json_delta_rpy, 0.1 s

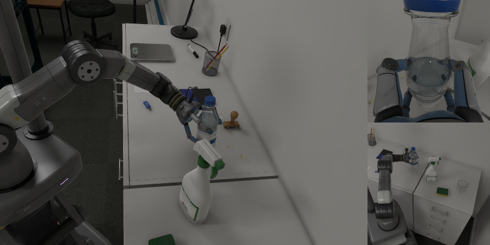R 402 444 143, 96 -5 -26, -22 -70 -68, 66, tips 0 -39 121, 30 0 121, 0 41 122, -49 0 124. Camera 635 -148 723, -37 65 -66, 81 58 12

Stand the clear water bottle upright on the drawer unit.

{"arm": {"position": {"x": 18.0, "y": -10.0, "z": -0.5}, "rotation": {"roll": -0.3, "pitch": 0.8, "yaw": -1.3}, "grip": 0.41}}
